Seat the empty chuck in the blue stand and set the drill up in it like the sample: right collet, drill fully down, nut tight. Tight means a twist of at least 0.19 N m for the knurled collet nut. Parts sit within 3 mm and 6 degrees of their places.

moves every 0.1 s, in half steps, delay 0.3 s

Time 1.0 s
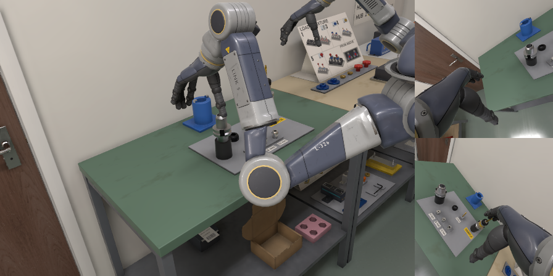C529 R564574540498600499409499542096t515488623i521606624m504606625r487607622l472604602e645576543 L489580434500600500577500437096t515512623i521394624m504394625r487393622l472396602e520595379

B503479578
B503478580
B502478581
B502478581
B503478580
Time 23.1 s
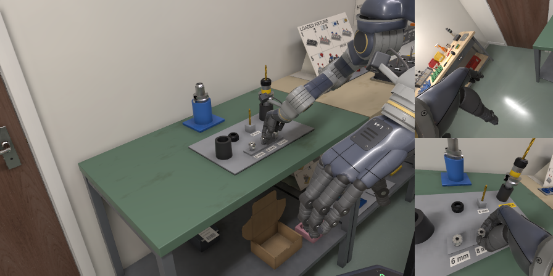C529 R536652524461592500499500600010t515528624i516561625m506544570r490541561l479540556e606610556 L539581343500600500597500523096t515512623i521394624m504394625r487393622l472396602e601595334

R491452512
R473438529t502514496m500500497r499501498l500501498
R460434546500502500500e477474516
R451434556e474466519
R447436561m500501499r500501499l500501499e476464518
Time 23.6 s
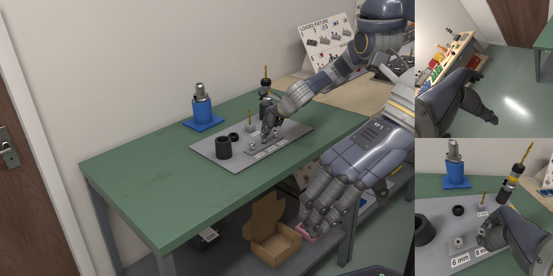C529 R534644526461592500499500600010t515528624i516562625m506544565r490541558l479541553e604608557 L539581343500600500597500523096t515512623i521394624m504394625r487393622l472396602e601595334

R445438564e476462518
R443442565e475460517
R443444565e473460513
R443446565499502503500e472460512
R441448566e471460510
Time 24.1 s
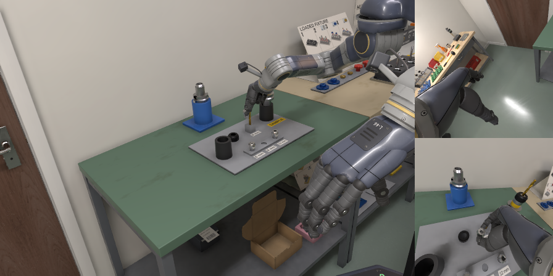C529 R519627542461592500500500600010t515528624i516562625m506545563r490542556l478542551e597598562 L539581343500600500597500523096t515512623i521394624m504394625r487393622l472396602e601595334

R441450569e466460506
R441452569e465460504
R439456570e463460500
R438462573503502501500e459462496
R439470570e456466491
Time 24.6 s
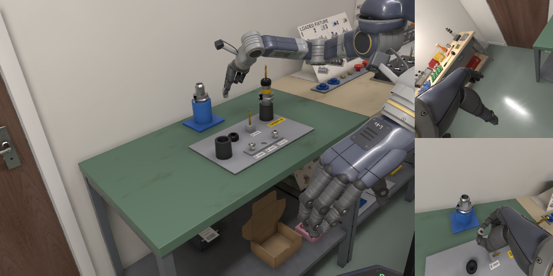C529 R501613561461592500501501600010t515528624i516562625m506545563r490542556l478542551e589587564 L539581343500600500597500523096t515512623i521394624m504394625r487393622l472396602e601595334

R441478566e455474487
R451488556e462478487
R467498540
R483502523
R496502509501502502500
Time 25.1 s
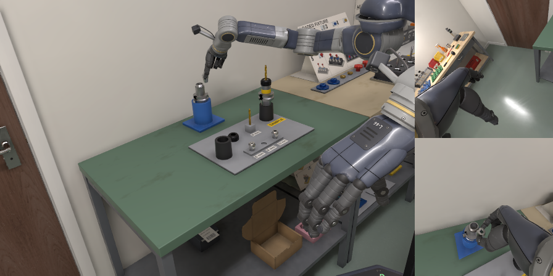C529 R484605579461592500502501600010t515528624i516562625m506545563r490542556l478542551e578578562 L538580343500600500597500523096t515512623i521394624m504394625r487393622l472396602e601595334

hold
hold
R503498498
hold
R503498498
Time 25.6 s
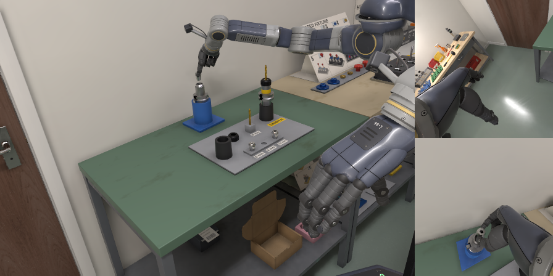C529 R480605584461592501503500600010t515528624i516562625m506545563r490542556l478542551e576578561 L539580343500600500597500523096t515512623i521394624m504394625r487393622l472396602e601595334

hold
R503496498
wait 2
R503498498
R503506498499500498500
R502520496498500497500
R501530497498500497500
R502532499
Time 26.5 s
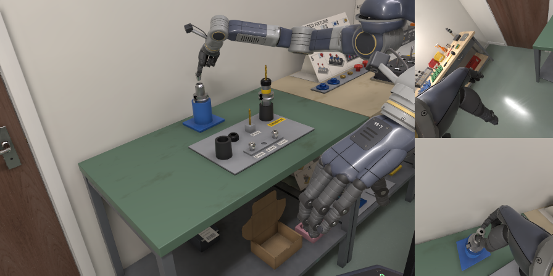C529 R480606584461592501503500600010t515528624i516562625m506545563r490542556l478542551e576578561 L539580343500600500597500523096t515512623i521394624m504394625r487393622l472396602e601595334

R502528499
R504520500
R504512500t501507499i501493498
R503502498t500499500i500499500
Rt500499500i500502500
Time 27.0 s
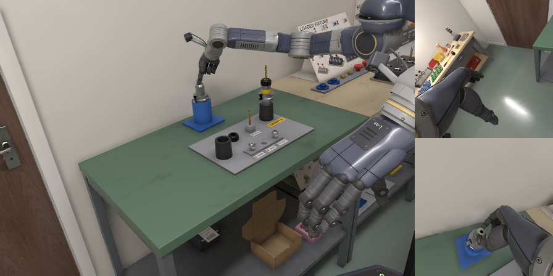C529 R480614583463593500503501600010t515528624i516562625m506545563r490542556l478542551e576582560 L538580344500600500597500523096t515512623i521394624m504394625r487393622l472396602e601595334

R502496499t500498500i500503500
R502496499t500497500i500504500
Rt500492500i500509500m500500502r500499502l500499501
Rt500495500m500499505r500497503l501498505
Ri499505500m500500506r500499506l500499503
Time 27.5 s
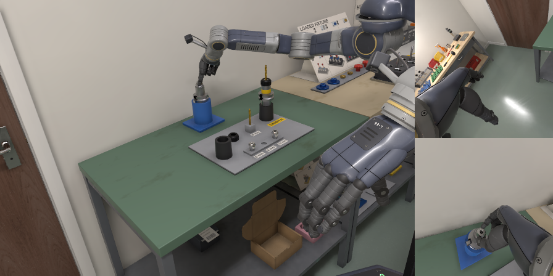C529 R480614583463593500503501600015t515525624i516565626m506545563r490542556l478542551e576582559 L539581343500600500597500523096t515512623i521394624m504394625r487393622l472396602e601595334

Rm500500506r500499504l501498505
R503488498502498499500m500500505r500500503l500499504
R505474497501494497500m500499504r500500502e500482504
R517468490501486495500m500500502r500500502l500500502e514480513
R539474475507476492500m500500502r500500502
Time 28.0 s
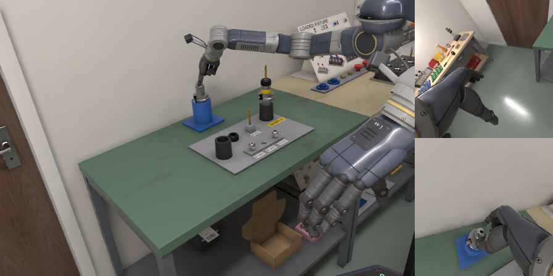C529 R480614583463593500502501600023t515520624i515573626m506544571r490540562l479539557e576582560 L539580343500600500597500523096t515512623i521394624m504394625r487393622l472396602e601595334

R553486465508470491500r500500502
R558502464507470489500r500500502l501500501
R557514463506470487500
R556522461505468488500e554512513
R555524464506468490500
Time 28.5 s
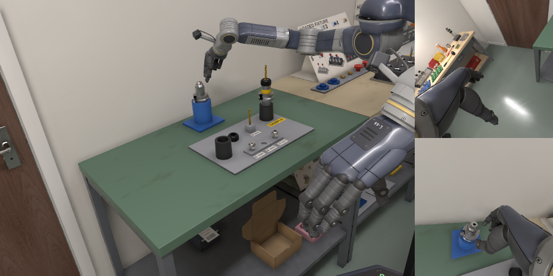C529 R490609577471596498480496598023t515520624i515573626m506544574r490540565l478539559e586581565 L539580343500600500597500523096t515512623i521394624m504394625r487393622l472396602e601595334

R555524464507468489500
R555526464506468487500
R555526464506470487500
R553528465507470489500e549508502
R553528465507468489500e552500502
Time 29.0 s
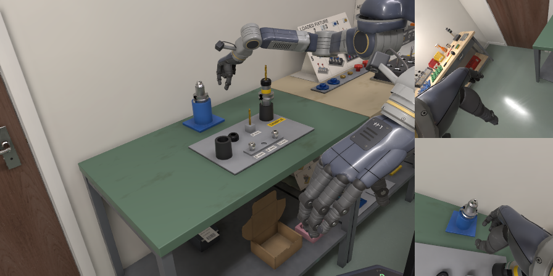C529 R506616567482598498451493587023t515520624i515573626m506544574r490540566l479539560e602586568 L539581343500600500597500523096t515512623i521394624m504394625r487393622l472396602e601595334

R553528465505468488500
R553528465505470488500
R546524469506474490500
R535516477505480493500
R523510487501488495500
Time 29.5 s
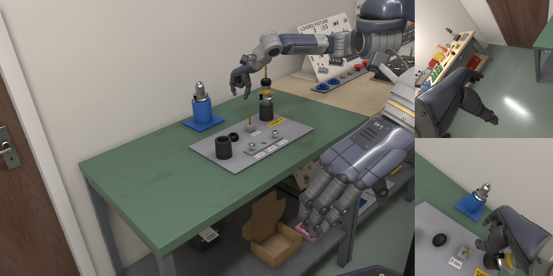C529 R521624557493600501427494568023t515520624i515573626m506544574r490540566l479539560e617588568 L539580343500600500597500523096t515512623i521394624m504394625r487393622l472396602e601595334

hold
hold
hold
R502498499
R502502499
